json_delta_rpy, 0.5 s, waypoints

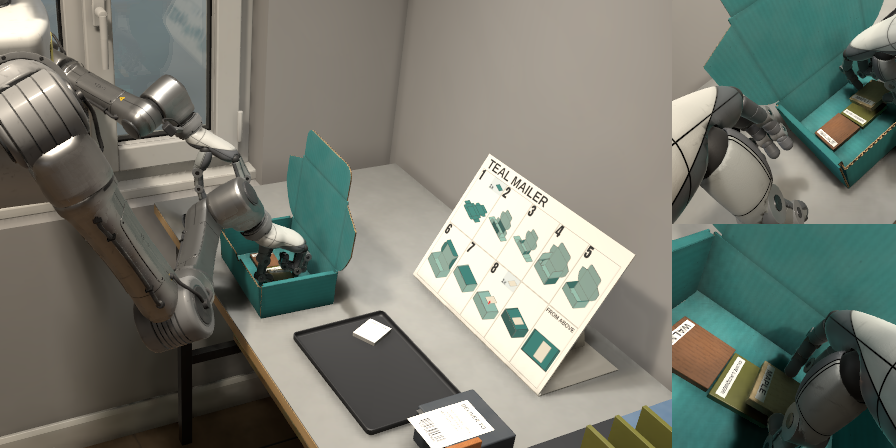R 561 45 762, 2 0 -100, 100 0 2, 26, tips 15 22 121, 17 80 124, 7 48 68, -11 46 60. L 491 240 863, -5 -17 -98, -97 26 0, 53, tips 13 -16 134, 25 -85 136, 6 -86 135, -11 -86 131. Base. Camera -52 -1369 1775, 40 77 -50, 91 -42 8

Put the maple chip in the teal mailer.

{"right": {"position": {"x": -4.0, "y": -0.7, "z": 33.0}, "rotation": {"roll": 0.1, "pitch": 0.1, "yaw": 0.0}, "grip": 0.29, "thumb": {"thumb_x": -0.7, "thumb_y": -3.9, "thumb_z": 1.1}, "index": {"index_x": -0.6, "index_y": 3.5, "index_z": 0.6}, "middle": {"middle_x": 0.0, "middle_y": -0.5, "middle_z": 2.0}, "ring": {"ring_x": 0.0, "ring_y": -1.0, "ring_z": 1.5}}, "left": {"position": {"x": 0.2, "y": 0.0, "z": -0.1}, "thumb": {"thumb_x": 0.2, "thumb_y": -0.5, "thumb_z": 0.0}, "index": {"index_x": 0.0, "index_y": 0.2, "index_z": 0.0}, "middle": {"middle_x": -0.1, "middle_y": 0.6, "middle_z": -0.1}, "ring": {"ring_x": 0.0, "ring_y": 0.3, "ring_z": 0.0}}, "base": {"forward": -0.1, "left": -0.2, "turn_left": 0.0}}
